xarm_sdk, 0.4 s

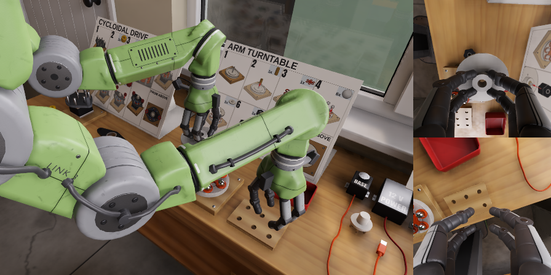R 404 -305 875, 0 0 -100, -26 -97 0, 26, tips 19 -21 147, 18 21 147, -18 21 146, -18 -21 147. L 483 -28 894, 0 0 -100, 100 9 0, 18, tips 19 17 146, 18 -17 146, -18 -17 146, -18 17 146. Base. Camera -8 -455 1389, 61 50 -62, 66 -75 4
right.set_servo_cartesian([404.5, -305.2, 874.9, -179.8, -0.2, -14.8])
right.set_gripper_position(172)
right.move_thumb(18.5, -20.9, 146.8)
right.move_index(18.4, 20.7, 146.5)
right.move_middle(-18.4, 20.6, 146.4)
right.move_ring(-18.4, -20.7, 146.6)
left.set_servo_cartesian([482.6, -28.4, 893.7, 180.0, -0.2, 95.3])
left.set_gripper_position(121)
left.move_thumb(18.9, 16.8, 146.1)
left.move_index(18.4, -17.2, 145.6)
left.move_middle(-18.4, -16.8, 145.7)
left.move_ring(-18.4, 16.9, 145.9)
base.move(0.0, 0.0, 0.0)

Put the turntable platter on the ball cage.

right.set_servo_cartesian([404.4, -305.4, 874.9, -179.8, -0.2, -14.8])
right.move_thumb(18.5, -21.2, 146.8)
right.move_index(18.4, 21.1, 146.6)
right.move_middle(-18.4, 20.3, 145.9)
right.move_ring(-18.4, -20.7, 146.5)
left.set_servo_cartesian([456.9, -68.9, 894.9, 180.2, -0.1, 95.3])
left.set_gripper_position(22)
left.move_thumb(18.7, 12.8, 144.9)
left.move_index(18.4, -11.0, 143.6)
left.move_middle(-18.4, -10.9, 143.8)
left.move_ring(-18.4, 11.4, 143.9)
